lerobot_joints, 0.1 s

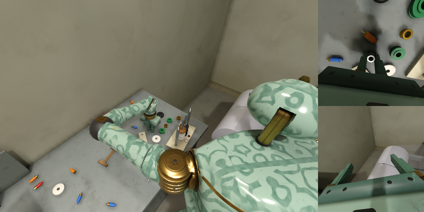R joints 26 4 13 144 148 107 145, 520 -342 1008, 92 -20 -34, -21 -98 2, 110. L joints 99 56 -103 104 -122 90 -14, 495 293 814, -1 0 -100, -60 -80 0, 21. Torso joints 241. Base. Camera -115 312 1594, 72 -8 -69, -11 -99 1
{"right_j1.pos": 25.9, "right_j2.pos": 3.8, "right_j3.pos": 13.3, "right_j4.pos": 143.7, "right_j5.pos": 147.6, "right_j6.pos": 106.6, "right_j7.pos": 144.5, "right_grip.pos": 100, "left_j1.pos": 98.8, "left_j2.pos": 55.7, "left_j3.pos": -103.3, "left_j4.pos": 104.0, "left_j5.pos": -122.2, "left_j6.pos": 89.9, "left_j7.pos": -13.8, "left_grip.pos": 19, "t1.pos": 240.5, "forward.pos": 0.0, "left.pos": 0.0, "turn_left.pos": 0.0}

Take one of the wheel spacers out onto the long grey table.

{"right_j1.pos": 26.0, "right_j2.pos": 3.8, "right_j3.pos": 13.3, "right_j4.pos": 143.7, "right_j5.pos": 147.6, "right_j6.pos": 106.6, "right_j7.pos": 144.5, "right_grip.pos": 100, "left_j1.pos": 98.7, "left_j2.pos": 55.6, "left_j3.pos": -103.3, "left_j4.pos": 103.9, "left_j5.pos": -122.2, "left_j6.pos": 89.7, "left_j7.pos": -13.8, "left_grip.pos": 33, "t1.pos": 240.3, "forward.pos": 0.0, "left.pos": 0.0, "turn_left.pos": 0.0}
